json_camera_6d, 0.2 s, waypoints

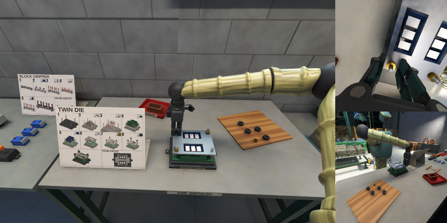R 45 95 759, 0 79 62, -4 62 -79, 36. Base. Camera 660, 0 -79 -62
{"arm": {"position": [0.045, 0.095, 0.759], "rotation": [0.999, 0.022, -0.028, -0.035, 0.617, -0.786], "gripper": 0.036}, "base": [0.000, 0.000, 0.000]}

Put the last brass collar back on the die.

{"arm": {"position": [0.044, 0.095, 0.759], "rotation": [0.999, 0.022, -0.027, -0.035, 0.617, -0.786], "gripper": 0.036}, "base": [0.000, 0.000, 0.000]}
